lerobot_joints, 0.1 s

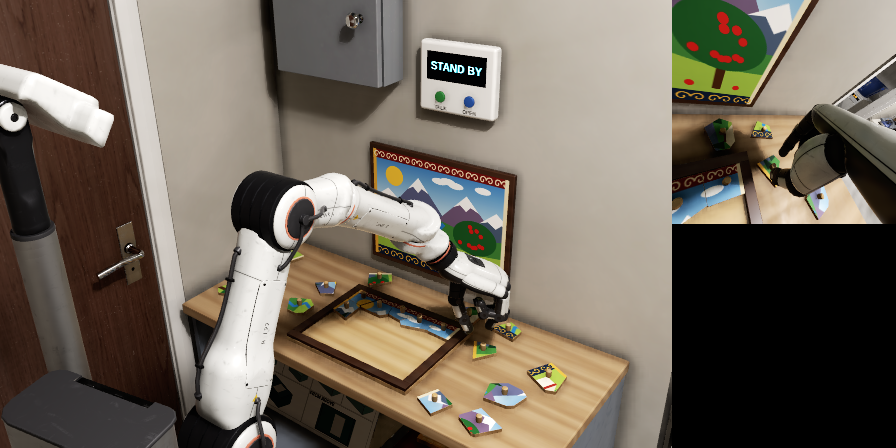R joints 10 18 104 -59 45 67, 665 -197 71, 2 -3 -100, 56 -83 4, 11, tips 22 44 177, 22 89 178, 8 62 105, -14 57 94, -30 55 85. Torso joints 435. Base. Camera -583 -567 952, 78 44 -45, 47 -88 -5
{"j1.pos": 10.0, "j2.pos": 17.6, "j3.pos": 104.2, "j4.pos": -58.6, "j5.pos": 44.8, "j6.pos": 66.8, "grip.pos": 8, "thumb_x.pos": 21.6, "thumb_y.pos": 43.9, "thumb_z.pos": 177.0, "index_x.pos": 22.1, "index_y.pos": 89.3, "index_z.pos": 177.9, "middle_x.pos": 8.5, "middle_y.pos": 62.3, "middle_z.pos": 104.8, "ring_x.pos": -13.8, "ring_y.pos": 56.7, "ring_z.pos": 94.1, "little_x.pos": -30.1, "little_y.pos": 55.4, "little_z.pos": 84.5, "t1.pos": 434.5, "forward.pos": 0.0, "left.pos": 0.0, "turn_left.pos": 0.0}

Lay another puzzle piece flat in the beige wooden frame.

{"j1.pos": 11.4, "j2.pos": 18.2, "j3.pos": 105.0, "j4.pos": -59.5, "j5.pos": 41.5, "j6.pos": 68.3, "grip.pos": 8, "thumb_x.pos": 21.8, "thumb_y.pos": 43.9, "thumb_z.pos": 177.0, "index_x.pos": 21.8, "index_y.pos": 89.2, "index_z.pos": 177.8, "middle_x.pos": 8.8, "middle_y.pos": 62.4, "middle_z.pos": 104.7, "ring_x.pos": -13.8, "ring_y.pos": 56.9, "ring_z.pos": 93.5, "little_x.pos": -29.8, "little_y.pos": 55.3, "little_z.pos": 84.6, "t1.pos": 434.5, "forward.pos": 0.0, "left.pos": 0.0, "turn_left.pos": 0.0}
